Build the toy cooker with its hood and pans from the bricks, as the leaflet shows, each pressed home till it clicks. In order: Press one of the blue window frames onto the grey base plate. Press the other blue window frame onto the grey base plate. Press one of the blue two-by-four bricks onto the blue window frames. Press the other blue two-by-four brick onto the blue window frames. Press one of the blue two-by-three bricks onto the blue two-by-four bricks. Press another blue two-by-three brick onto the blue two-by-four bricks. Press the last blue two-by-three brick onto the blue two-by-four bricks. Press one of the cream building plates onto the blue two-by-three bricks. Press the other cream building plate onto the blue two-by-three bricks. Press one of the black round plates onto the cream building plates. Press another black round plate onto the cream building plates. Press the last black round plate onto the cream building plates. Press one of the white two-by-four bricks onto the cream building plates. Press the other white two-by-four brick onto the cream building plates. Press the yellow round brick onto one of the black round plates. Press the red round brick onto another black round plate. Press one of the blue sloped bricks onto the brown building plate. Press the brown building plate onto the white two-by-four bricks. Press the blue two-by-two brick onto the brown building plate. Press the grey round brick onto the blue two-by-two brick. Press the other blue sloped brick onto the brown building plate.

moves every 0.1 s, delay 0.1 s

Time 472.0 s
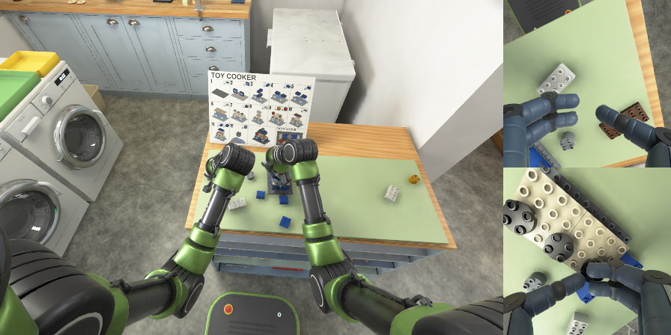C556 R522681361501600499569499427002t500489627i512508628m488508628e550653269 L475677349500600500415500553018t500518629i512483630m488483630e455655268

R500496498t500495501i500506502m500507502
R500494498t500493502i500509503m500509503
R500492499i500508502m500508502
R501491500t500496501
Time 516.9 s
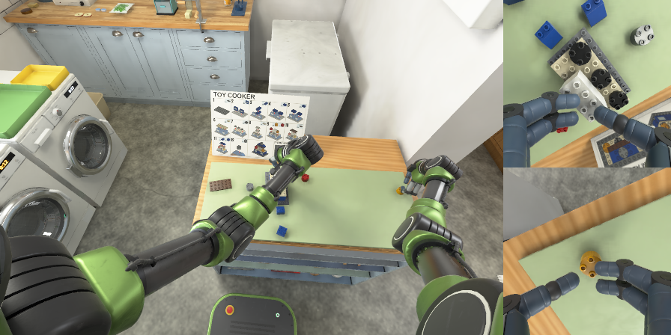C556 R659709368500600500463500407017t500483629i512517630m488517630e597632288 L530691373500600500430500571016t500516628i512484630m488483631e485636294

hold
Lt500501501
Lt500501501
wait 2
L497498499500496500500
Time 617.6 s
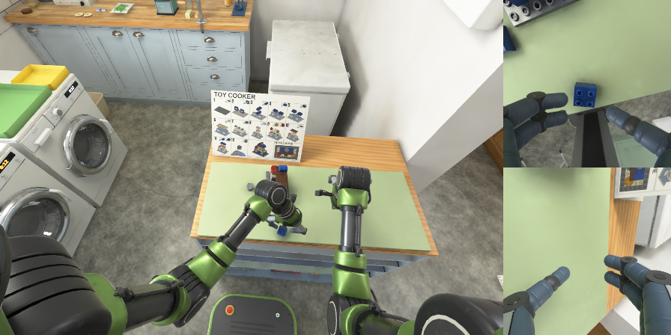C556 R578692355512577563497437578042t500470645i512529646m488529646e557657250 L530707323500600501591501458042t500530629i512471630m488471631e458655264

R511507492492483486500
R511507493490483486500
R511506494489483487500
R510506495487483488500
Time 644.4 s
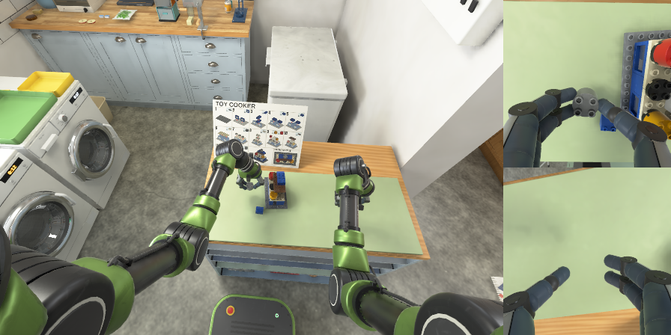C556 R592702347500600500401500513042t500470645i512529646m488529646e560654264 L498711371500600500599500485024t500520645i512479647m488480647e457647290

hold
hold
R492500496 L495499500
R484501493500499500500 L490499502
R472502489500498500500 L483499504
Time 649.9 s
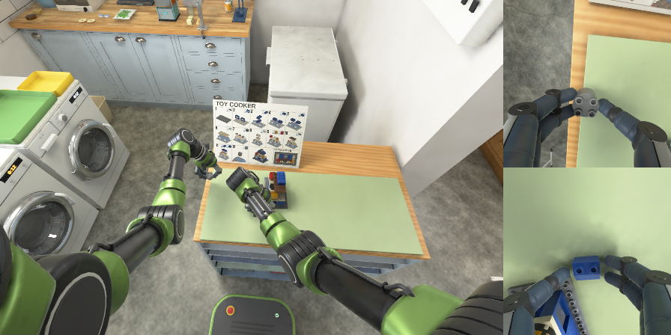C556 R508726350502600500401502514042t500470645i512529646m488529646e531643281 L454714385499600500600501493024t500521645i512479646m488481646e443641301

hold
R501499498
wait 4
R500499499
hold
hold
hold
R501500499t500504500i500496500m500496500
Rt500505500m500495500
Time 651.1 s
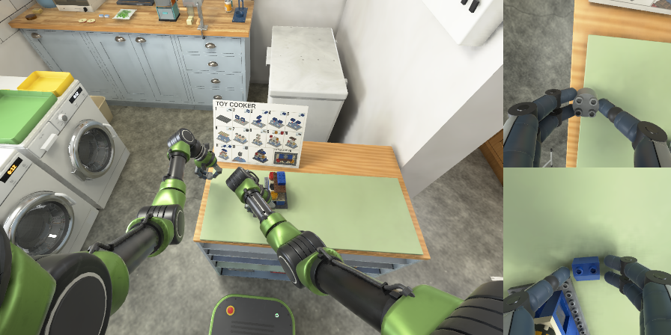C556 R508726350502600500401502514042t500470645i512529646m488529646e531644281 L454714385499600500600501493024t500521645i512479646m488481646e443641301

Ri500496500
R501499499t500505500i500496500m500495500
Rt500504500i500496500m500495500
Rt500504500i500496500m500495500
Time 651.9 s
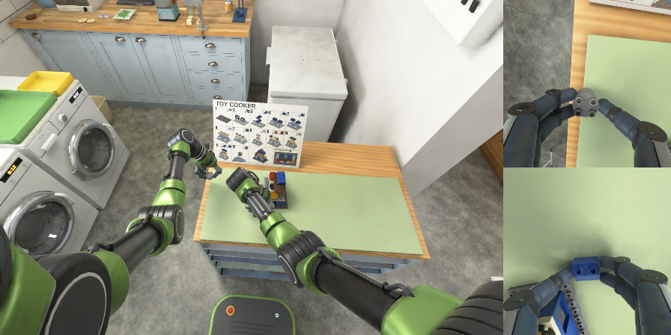C556 R508726350502600500401502514030t500475646i512522647m488523647e531643281 L454714385499600500600501493024t500521645i512479646m488481646e443641301

Ri500496499
Ri500495499m500494499
hold
R501498499
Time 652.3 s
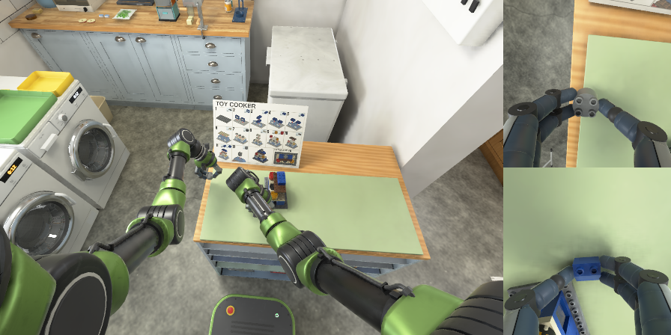C556 R508726350502600500401502514028t500478645i512523646m488522647e531643281 L454714385499600500600501493024t500521645i512479646m488481646e442641301

R501497499
R501495498
R501493498
R501493498
hold
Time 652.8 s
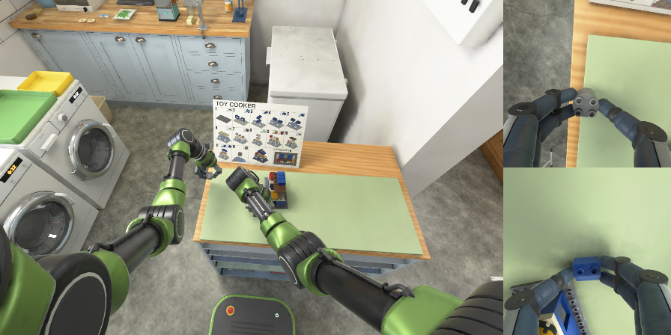C556 R508725350502600500401502514028t500477645i512523646m488522647e532644281 L454714385499600500600501493024t500521645i512479646m488481646e442641301

hold
hold
hold
R501498497502502501500
R501495495505504503500
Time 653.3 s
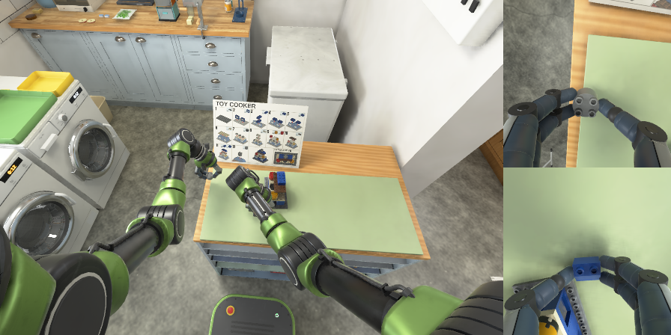C556 R508724350502600500401502514028t500477645i512523646m488522647e532644280 L454714385499600500600501493024t500521645i512479646m488481646e442641301

R502493493509508506500
R502490491513511508500
R503489489514513509500
R503489488513515510500
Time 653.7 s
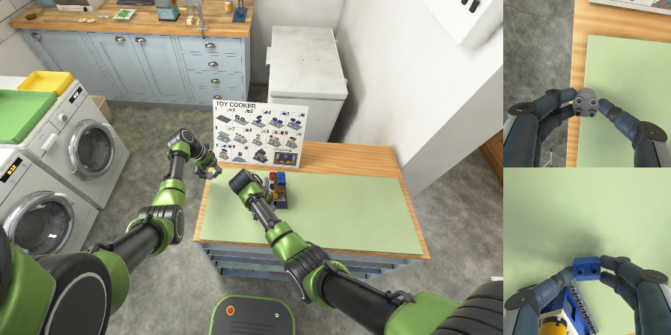C556 R509722348496599511403494523028t500477645i512523646m488522647e536648274 L454714385499600500600501493024t500521645i512479646m488481646e443641301

R503490488512516510500
R503491488510517510500
R503492488509518510500
R504493488507518510500
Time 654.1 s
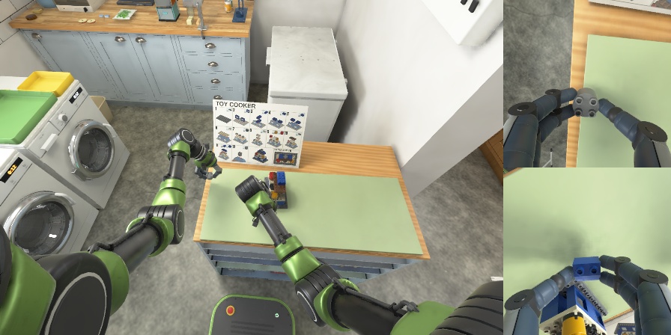C556 R509718345488595527412477541028t500477645i512522646m488522647e543654262 L454714385499600500600501493024t500521645i512479646m488481646e442641301

R505494488506519510500
R506493488505519511500
R506493489505519511500
R506493489504519511500
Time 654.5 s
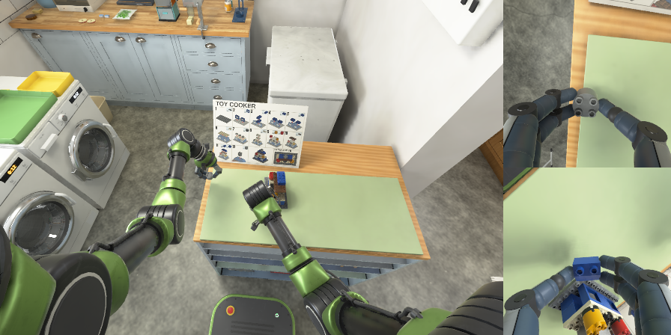C556 R510716342484592536424466555028t500477645i512522646m488522647e547655256 L454714385499600500600501493024t500521645i512479646m488481646e442641301

R506494491503519511500
R506494493501519511500
R507494494500520510500
R507493495499520510500
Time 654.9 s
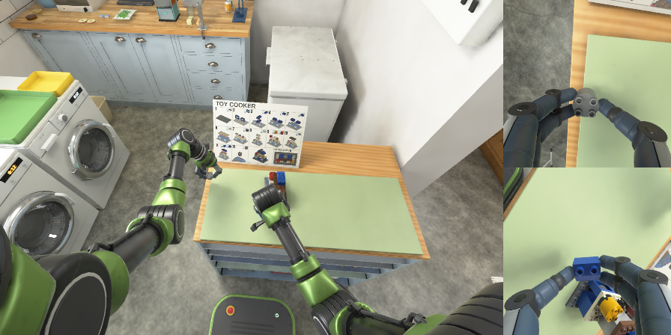C556 R512714339482588543446454570028t500477645i512522646m488522647e551657250 L454714385499600500600501493024t500521645i512479646m488481646e442641302

R507494495498520510500
R507493497498520510500
R508493497498520510500
R508493498498520510500
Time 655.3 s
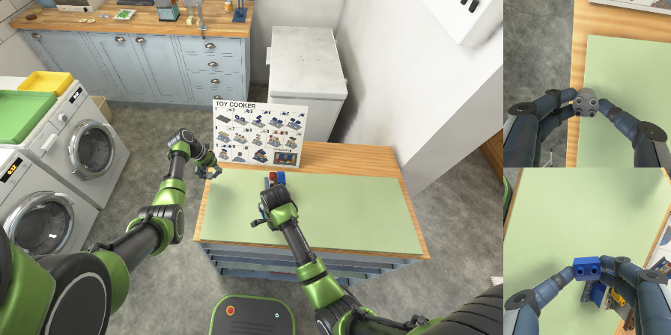C556 R514712339482587545466451581028t500478645i512522646m488522647e552657248 L454714385499600500600501493024t500521645i512479646m488481646e442641302

R508493498498519510500
R508493499498519510500
R508493498497519510500
R508494498497519510500
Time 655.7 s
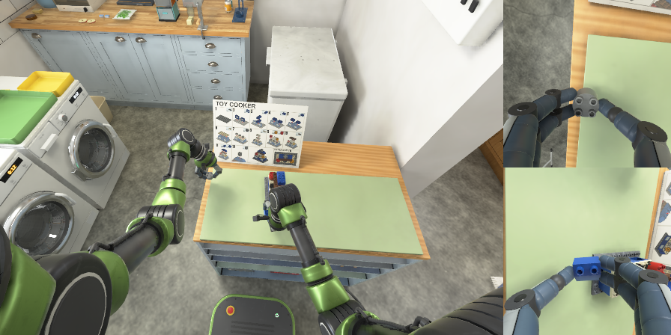C556 R517710338483586547494451587028t500478645i512522646m488522647e554657245 L454714385499600500600501493024t500521645i512479646m488481646e442641302

R505495498498513507500
R503497498499507504500
hold
hold
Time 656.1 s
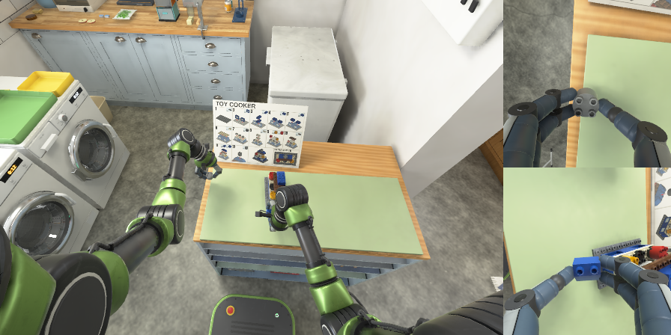C556 R519708338483586547507453588028t500478645i512522646m488522647e554657244 L454714385499600500600501493024t500521645i512479646m488481646e442641302

hold
R502497499498506503500
R504495499497513506500
R506494500495518509500
R507494501495519509500
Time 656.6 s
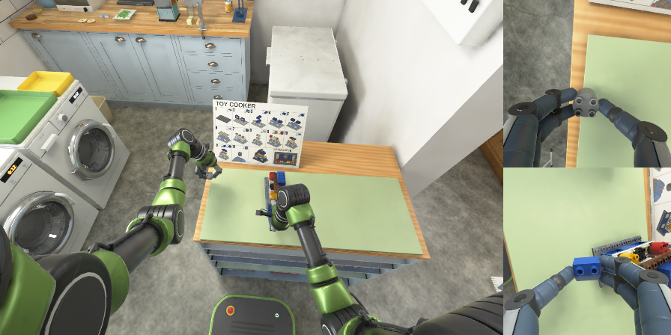C556 R519708338483587547517456588028t500478645i512522646m488522647e555657244 L454714385499600500600501493024t500521645i512479646m488481646e442641302

R508493502494520509500
R508492503493520508500
R509492504493520507500
R508491504493520506500
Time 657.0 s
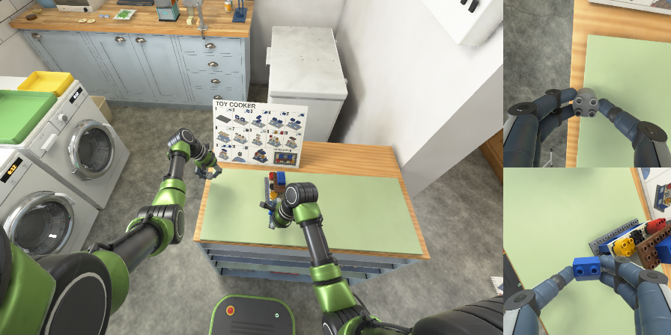C556 R522705339485588544541465584028t500478645i512522646m488522647e555657245 L454714385499600500600501493024t500521645i512479646m488481646e442641302

R508491504493520506500
R507491504492520506500
R508491505491519505500
R507491507490519504500
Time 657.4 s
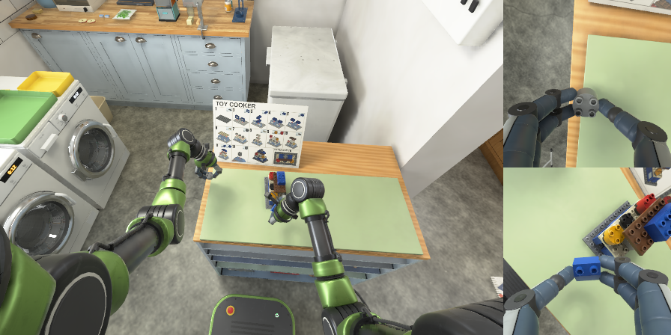C556 R525703341489591539562476574028t500478645i512522646m488522647e555657247 L454714385499600500600501493024t500521645i512479646m488481646e442641302

R507491509488518503500
R507491510487518502500
R507490511487518501500
R506491511487518501500
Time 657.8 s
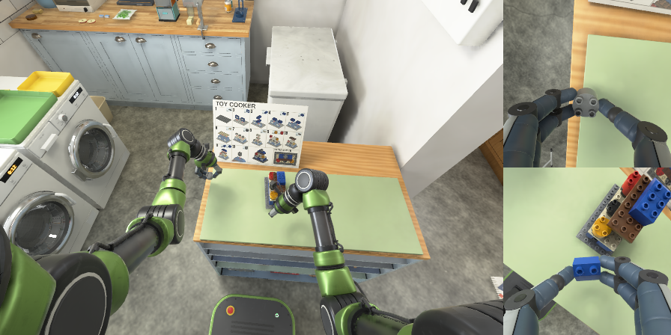C556 R527700344493596528577488562028t500478645i512522646m488522647e554656255 L454714385499600500600501493024t500521645i512479646m488481646e442641302

R506492512487518501500
R505494513488518500500
R504495514489519500500
R504496515490520500500
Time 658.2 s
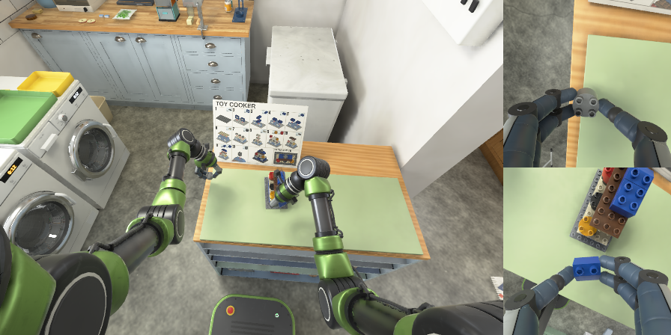C556 R529698347496599516588495548028t500478645i512522646m488522647e554655261 L454714385499600500600501493024t500521645i512479646m488481646e442641301

R504497516491521500500
R505498518492521499500
R504499522493521499500
R504500526495520500500
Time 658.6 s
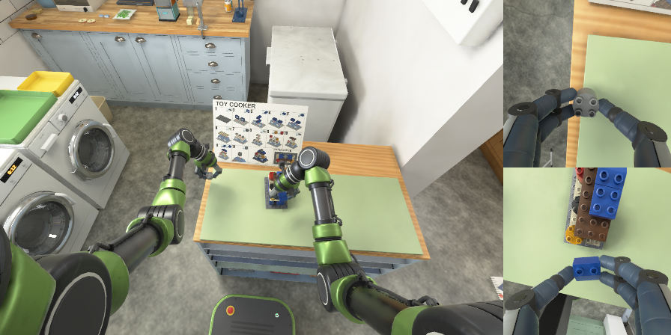C556 R530697353500600504597499523028t500478645i512522646m488522647e554652270 L454714385499600500600501493024t500521645i512479646m488481646e442641301

R503503527498517500500
R502506523500513500500
R501505515500508500500
hold
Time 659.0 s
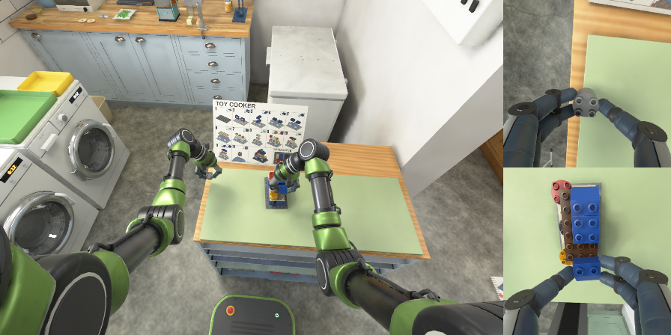C556 R531698361500600500600500505028t500478645i512522646m488522647e554650275 L454714385499600500600501493024t500521645i512479646m488481646e442641301

hold
R500500499
R500500499501500500500
hold
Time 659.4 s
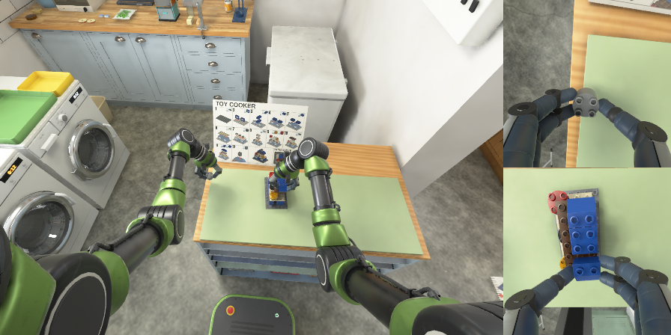C556 R531699363500600500600500502028t500478645i512522646m488522647e554649277 L454714385499600500600501493024t500521645i512479646m488481646e442642301

hold
R500501499503500500500
R499502499506500500500
R500502499508500499500
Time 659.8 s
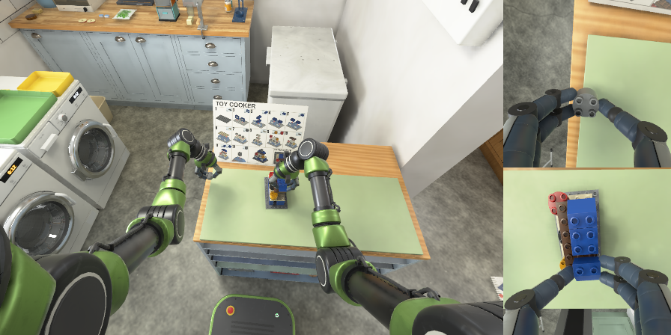C556 R531700363500600502600500502028t500478645i512522646m488522647e554650276 L454714385499600500600501493024t500521645i512479646m488481646e442641301

R500501500508500499500
hold
R500500499503500500500
Li500507499m500505499
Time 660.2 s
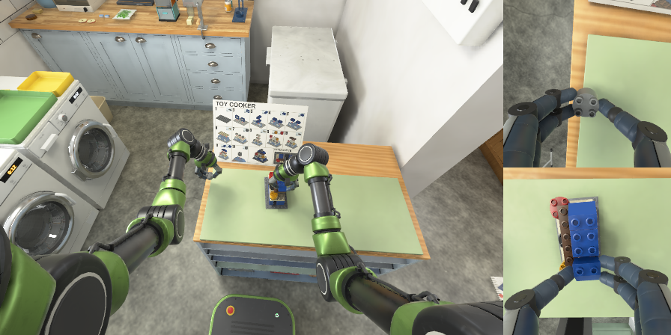C556 R531700364501600510600499502028t500478645i512522646m488522647e554651272 L454714385499600500600501493024t500521645i512479646m488481646e442641301

hold
hold
hold
R501501500
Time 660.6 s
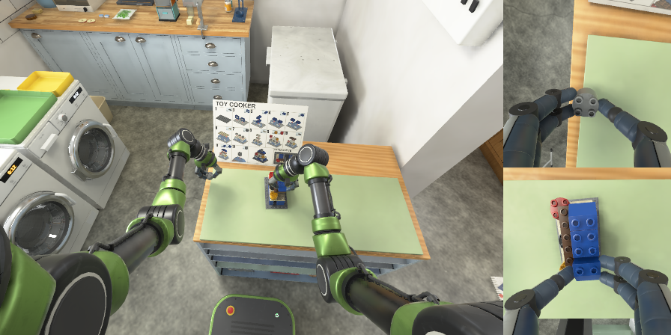C556 R531700364501599510600499502028t500478645i512522646m488522647e554651272 L454714385499600500600501493024t500521645i512479647m488480647e442641301

R501502501
hold
hold
hold
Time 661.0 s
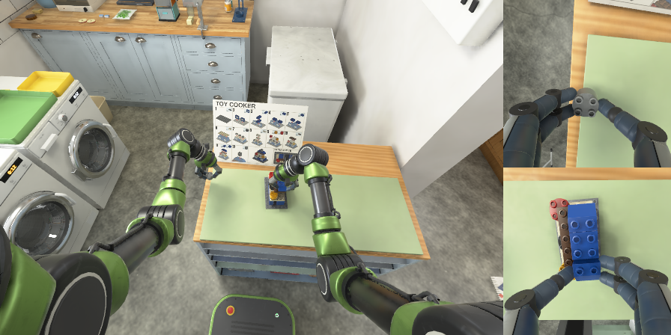C556 R531701364501599510600499502028t500478645i512522646m488522647e554651272 L454714385499600500600501493024t500521645i512479647m488480647e442641301

hold
R500500498499500501500
hold
R500501499498499501500
R500501499497499500500
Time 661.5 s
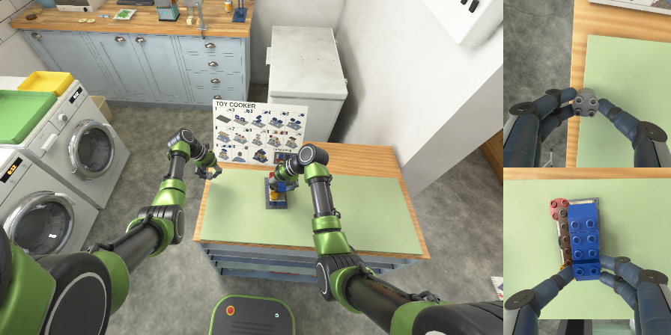C556 R531701364500600509600500502028t500478645i512522646m488522647e554651273 L454714385499600500600501493024t500521645i512479647m488480647e442641301

R500501499497500500500
hold
hold
Rt500505499i500495498m500494498
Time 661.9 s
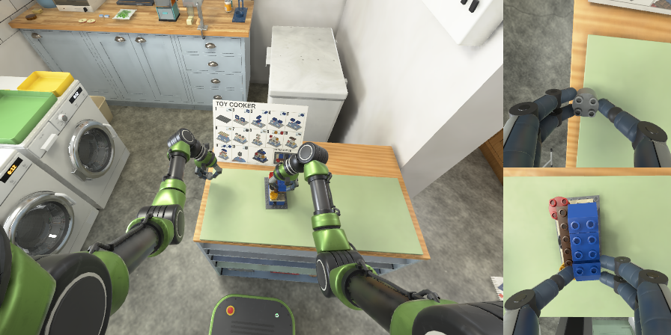C556 R531701364500600507600500502028t500478645i512522646m488522647e554650274 L454714385499600500600501493024t500521645i512479647m488480647e442641301

hold
hold
R500500499499500500500
R500500500497500500500
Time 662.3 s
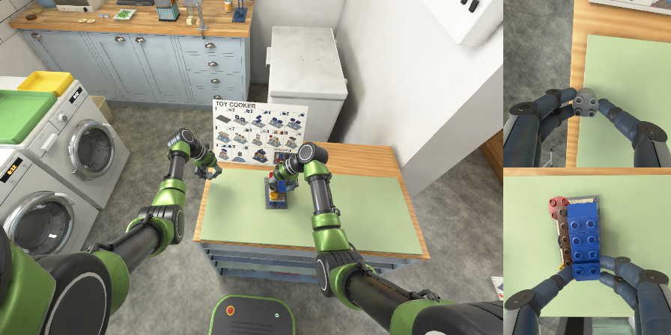C556 R531701364500600506600500502027t500477645i512522646m488521646e554650274 L454714385499600500600501493024t500521645i512479647m488480647e442641301

R500501501496500500500
R500501501495500500500
hold
hold
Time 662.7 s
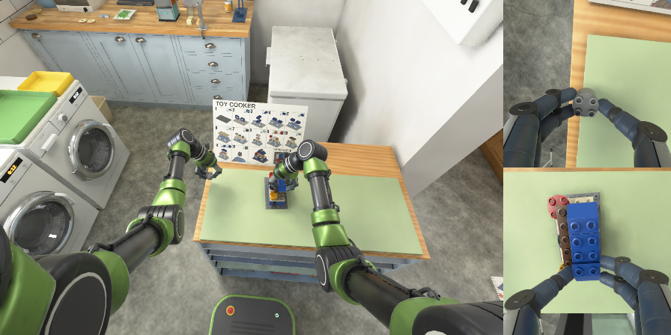C556 R531702365500600502600500502028t500477645i512522646m488522646e554649277 L454714385499600500600501493024t500521645i512479647m488480647e442641301

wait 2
Rt500503499i500498499m500497499
Rt500500499i500499500m500499500
Rt500498500i500501500m500501500
Rt500497500i500503500m500503500
Rt500496500i500504500m500504500
hold
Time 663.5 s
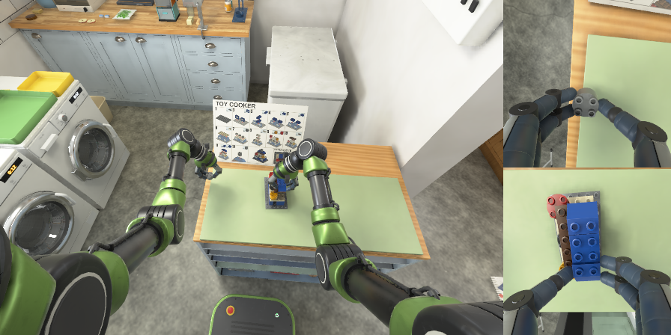C556 R531702365500600501600500502031t500476645i512524646m488523647e554649278 L454714385499600500600501493024t500521645i512479647m488480647e442641301

Rt500497501i500501500
Rm500501500 Li500508497
Rm500501500
Ri500500501
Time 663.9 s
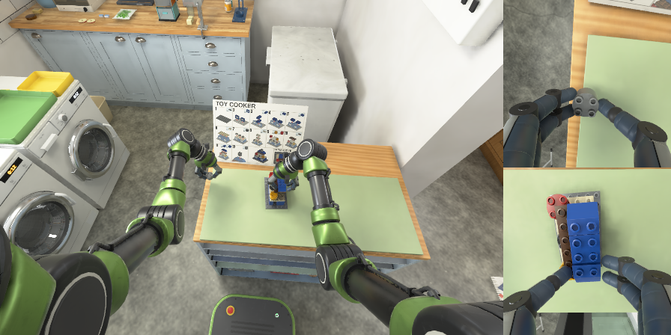C556 R531702364500600501600500502037t500472646i512526646m488526647e554649278 L454714385499600500600501493024t500521645i512479647m488480647e442641301

hold
hold
R500493499
R500486499
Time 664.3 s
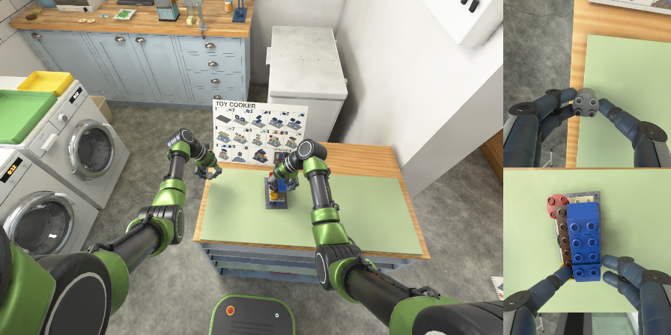C556 R531702364500600501600500502038t500472646i512527647m488527647e554649278 L454714385499600500600501493024t500521645i512479647m488481647e442642301

R499481496500501500500
R499481492499501499500t500505500i500495500m500496500
R499487490m500495500
R500493490499501499500t500506500i500494500m500495500
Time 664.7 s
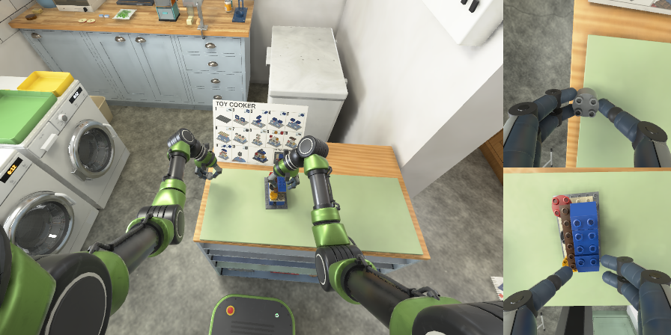C556 R531696363501600500600499501031t500475646i512523647m488524647e553649277 L454714385499600500600501493024t500521645i512479647m488481647e442642301

R500497492499501499500t500506500i500494500m500495500
Rt500506500i500495500m500495500
Rt500506500i500494500m500495500
Rt500506500i500494500m500495500
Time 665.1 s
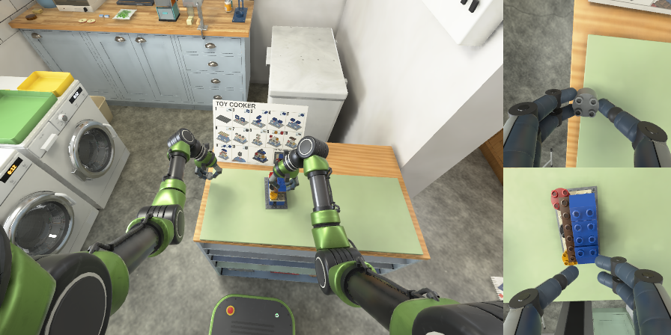C556 R531695361502600499600498500020t500482646i512518647m488519647e553650276 L454714385499600500600501493024t500521645i512479647m488481647e442641301

Rt500506500i500494500m500495500
Rt500506500i500494500m500495500
Rt500506500i500494500m500495500
Rt500506500i500494500m500495500
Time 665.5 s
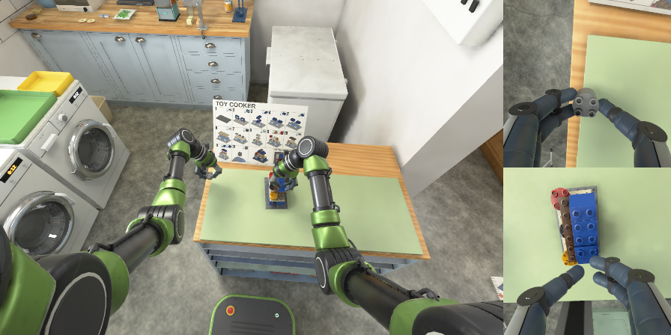C556 R531695361502600499600498500005t500490646i512510647m488513647e553650276 L454714385499600500600501493024t500521645i512479647m488481647e442641301

Rt500505500i500494500m500495500
Rm500495500
R500500499m500494500
R498501498t500504498i500496498m500497499
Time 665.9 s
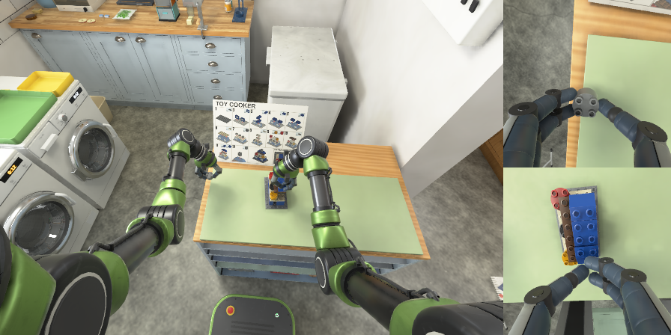C556 R531695361502600499600498500000t500494646i512505647m488508647e553650276 L454714385499600500600501493024t500521645i512479647m488481647e442641301

R497501498t500508496i500494497m500495497
Rt500511494i500491495m500493496
Rt500520488i500483491m500485492
R500500499t500521487i500482491m500484492
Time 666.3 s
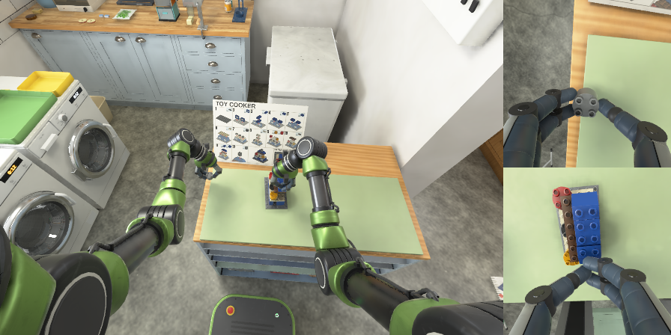C556 R530696361502600499600498500000t500499643i512502646m488503645e553650276 L454714385499600500600501493024t500521645i512479647m488481647e442641301

Ri500483491
hold
Rt500518489
R502500499
R503502499
R503504499
R502505499
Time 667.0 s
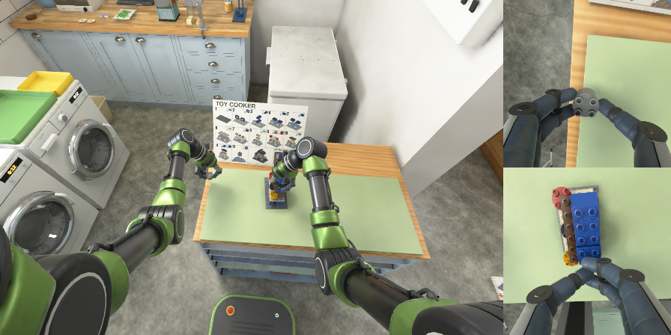C556 R530696361502600499600498500000t500500643i512502645m488503645e553650276 L454714385499600500600501493024t500521645i512479647m488481647e442641301

hold
hold
hold
R501501498
R501502498
